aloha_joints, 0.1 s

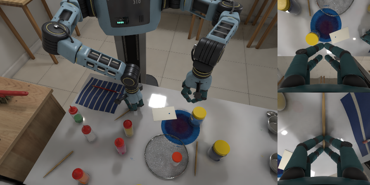R joints 97 17 -115 90 -83 67 39, 462 -34 15, 0 -1 -100, -85 -53 0, 0, tips 19 -8 131, 19 9 131, -19 9 131, -19 -8 131. L joints 94 35 -84 76 -89 99 -72, 556 193 178, 0 0 -100, -40 -92 0, 0, tips 19 8 131, 19 -7 130, -19 -11 131, -19 11 131. Torso joints 602. Base. Camera 916 -40 735, -59 4 -80, 13 99 -4
[1.645, 0.612, -1.464, 1.330, -1.545, 1.730, -1.261, 0.00, 0.019, 0.008, 0.131, 0.019, -0.007, 0.130, -0.019, -0.011, 0.131, -0.019, 0.011, 0.131, 1.694, 0.290, -2.007, 1.574, -1.447, 1.177, 0.679, 0.00, 0.019, -0.008, 0.131, 0.019, 0.009, 0.131, -0.019, 0.009, 0.131, -0.019, -0.008, 0.131, 0.602, 0.000, 0.000, 0.000]

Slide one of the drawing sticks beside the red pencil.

[1.645, 0.612, -1.464, 1.330, -1.545, 1.730, -1.261, 0.00, 0.019, 0.009, 0.131, 0.019, -0.005, 0.130, -0.019, -0.011, 0.131, -0.019, 0.011, 0.131, 1.686, 0.225, -1.998, 1.537, -1.440, 1.173, 0.890, 0.00, 0.019, -0.007, 0.131, 0.019, 0.007, 0.131, -0.019, 0.008, 0.131, -0.019, -0.007, 0.131, 0.602, 0.000, 0.000, 0.000]
